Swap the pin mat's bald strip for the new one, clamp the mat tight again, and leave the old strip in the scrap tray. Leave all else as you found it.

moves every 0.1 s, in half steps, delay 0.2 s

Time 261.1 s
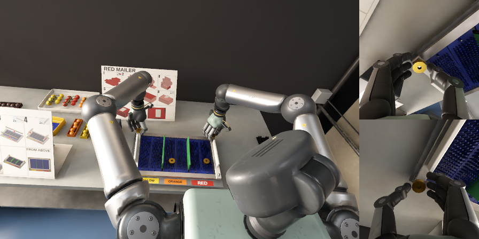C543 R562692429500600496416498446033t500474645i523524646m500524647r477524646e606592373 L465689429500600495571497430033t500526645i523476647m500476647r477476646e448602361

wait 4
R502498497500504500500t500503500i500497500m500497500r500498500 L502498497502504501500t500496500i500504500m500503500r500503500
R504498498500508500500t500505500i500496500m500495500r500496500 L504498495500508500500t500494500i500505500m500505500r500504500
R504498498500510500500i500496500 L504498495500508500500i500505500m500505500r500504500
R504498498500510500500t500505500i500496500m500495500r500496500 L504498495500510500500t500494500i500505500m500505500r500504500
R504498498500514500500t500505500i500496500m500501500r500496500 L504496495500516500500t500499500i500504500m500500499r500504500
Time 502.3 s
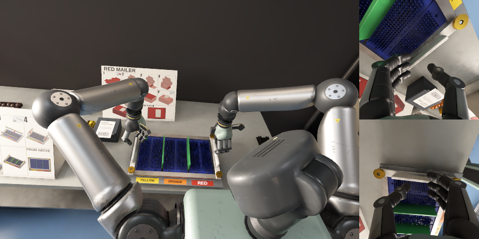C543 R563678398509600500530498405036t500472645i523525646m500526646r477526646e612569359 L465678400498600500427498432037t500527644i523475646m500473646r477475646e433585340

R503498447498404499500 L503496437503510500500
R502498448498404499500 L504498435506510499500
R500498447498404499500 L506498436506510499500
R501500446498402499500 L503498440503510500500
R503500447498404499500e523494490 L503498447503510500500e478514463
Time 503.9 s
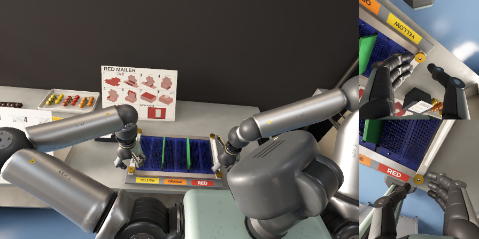C543 R562681370500600509584495553036t500472645i523525646m500526646r477526646e619558348 L466680370500600509415505447037t500527644i523475646m500473646r477475646e414593315

R503532500t500501500i500500501m500499500r500500501 L502532497t500499500i500501500m500502500r500500501
R503536500t500506499i500497500m500497500r500497500 L501534498t500493498i500504499m500504499r500504499
R501530498t500497502i500501501m500501501r500501501 L501528498t500503501i500498501m500500501r500498501
R502522497t500497501 L502520497t500503501
R502510497i500501500m500501500r500501500 L504510498t500504502
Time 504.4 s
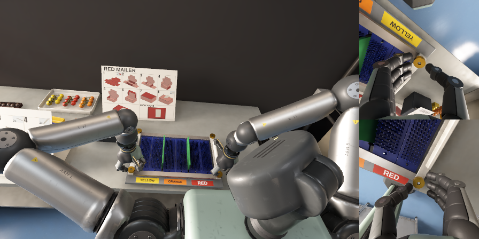C543 R563688370500600508584495553029t500477644i523524647m500524646r477524647e617562353 L466686370500600508416505447029t500523644i523477646m500476646r477477646e414596317

Rt500497501 Lt500503501r500499500
Rt500499500 Lt500501501
hold
hold
hold
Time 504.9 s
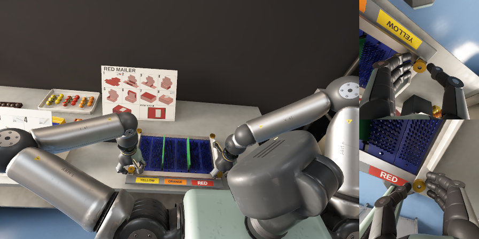C543 R563691370500600508585495553032t500474645i523524647m500524646r477524647e615564355 L466690370500600509416505447033t500526645i523476647m500476647r477476647e414597318

Rt500504500i500496500m500497500r500496500 Lt500496500i500504500m500504500r500503500
Rt500507500i500493500m500493500r500493500 Lt500494500i500507500m500508500r500507500
Rt500510500i500490500m500490500r500490500 Lt500494500i500510500m500506500r500510500
Rt500499500i500495500m500501500r500495500 Lt500499499i500505500m500501500r500505500
Rt500499500i500495500r500495500 Li500505500r500505500
R503500500t500509497i500497499m500493498r500497499 L501498498t500490497i500503499m500507498r500503499
Rt500525490i500490496m500485496r500490496 Lt500475490i500510496m500515495r500510496
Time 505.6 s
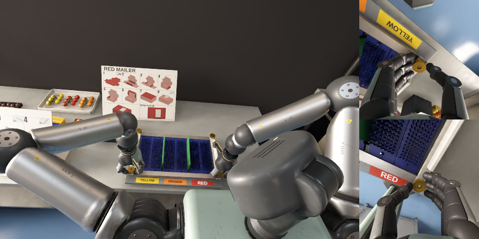C543 R562691370500600509584495553026t500478646i523517647m500522648r477517647e615564355 L466690370500600509416505447027t500524646i523483647m500479648r477483647e414597318

Rt500536480i500484492m500478492r500484492 Lt500463481i500516493m500522492r500516493
R501500498500506500500t500537478i500484493m500476491r500484493e494498498 L501498498500506500500t500462478i500516492m500525490r500516492
R502498497502518501500t500535479m500472489e493498500 L501496498500518503500t500465479i500511495m500528489r500511495
R504498498500534503500t500532481m500469488r500495499 L501496498500534503500t500468481m500532487r500505498
R507500498499550504500m500464485r500501501 L504496501501550506500t500470483i500502500m500534487
